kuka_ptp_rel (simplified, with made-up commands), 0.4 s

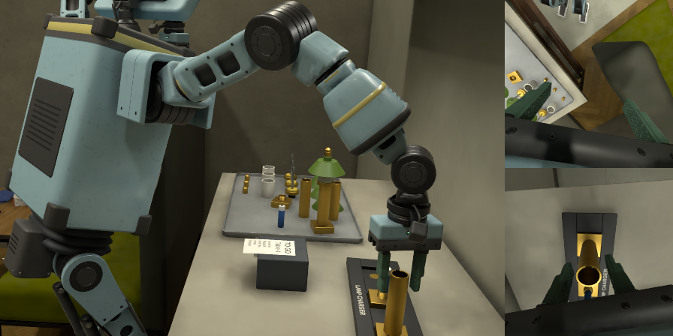R joints 9 121 -59 81 -25 44 66, 201 -751 950, 0 -1 -100, -85 53 0, 49. L joints 3 139 37 119 138 -79 47, 353 249 1213, 0 0 -100, 0 100 0, 110. Torso joints 471. Base. Camera -516 -1195 1382, 62 73 -28, 77 -63 4

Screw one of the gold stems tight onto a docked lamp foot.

R: PTP_REL {A1 5.98, A2 -1.61, A3 -0.91, A4 0.31, A5 -7.62, A6 1.35, A7 -21.62}
